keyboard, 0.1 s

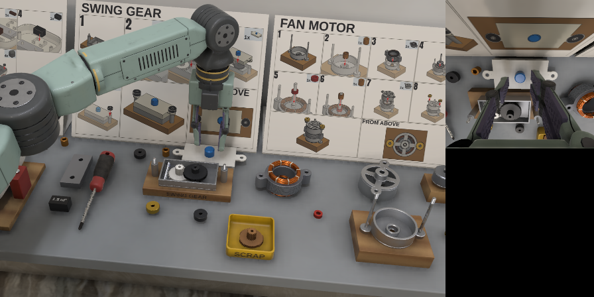R 2 621 816, 0 100 0, 100 0 -7, 38. Camera 686, 3 62 78, 100 -5 0

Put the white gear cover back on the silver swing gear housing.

-
